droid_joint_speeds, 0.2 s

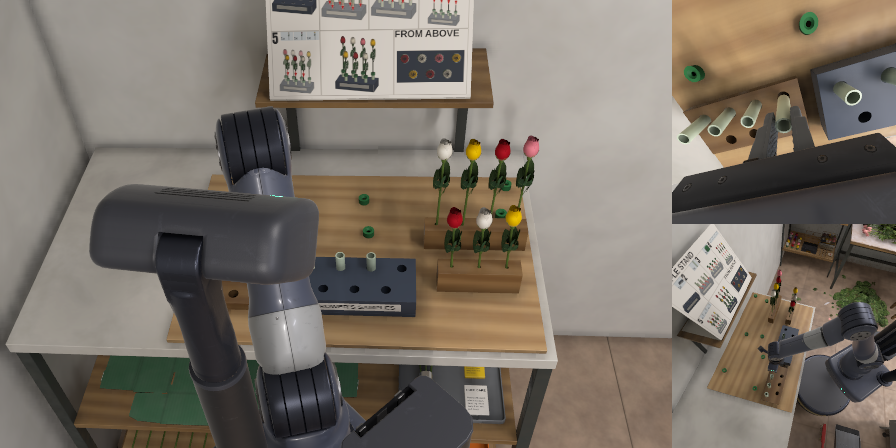R joints 29 41 90 0 49 16, 451 -220 914, 0 0 -100, -71 -71 0, 19. Torso joints 529. Base. Camera -423 293 2014, 54 -43 -72, -66 -75 -5

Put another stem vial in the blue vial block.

[0.01, -0.36, -0.10, 0.00, 0.45, -0.01, 0.88, 0.000, 0.000, 0.000, 0.00]
